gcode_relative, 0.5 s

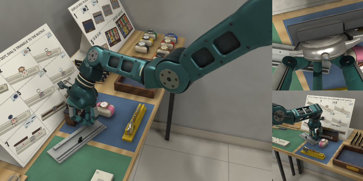R 584 -30 30, 0 0 -100, -58 -81 0, 5, tips 0 -9 152, 11 7 152, -9 5 153. Base. Camera 166 464 665, 33 -71 -63, -91 -43 0

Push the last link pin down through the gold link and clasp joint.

G91 G1 X0.2 Y0.6 Z0.7 A0.0 B0.0 C0.0 S0.6
M100 (thumb) 0.0 1.6 -1.6
M100 (index) -5.3 -3.2 -1.7
M100 (middle) 3.4 -2.8 -2.7
